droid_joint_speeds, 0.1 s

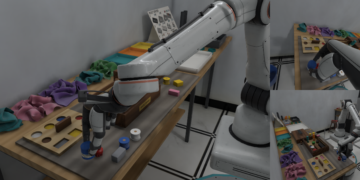R joints -58 20 94 -65 75 100, 507 454 88, 16 20 -97, 79 -61 0, 18, tips 22 38 177, 21 93 178, 10 62 93, -14 58 83, -30 58 75. Torso joints 355. Camera 150 904 536, 38 -81 -44, -90 -43 1

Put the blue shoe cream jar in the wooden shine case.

[0.10, -0.20, -0.14, -0.01, 0.32, -0.38, 0.97, 0.000, 0.000, 0.000, 0.000, 0.000, 0.000, 0.000, 0.010, -0.010, -0.009, 0.012, 0.002, 0.000, 0.000, 0.000, 0.000]
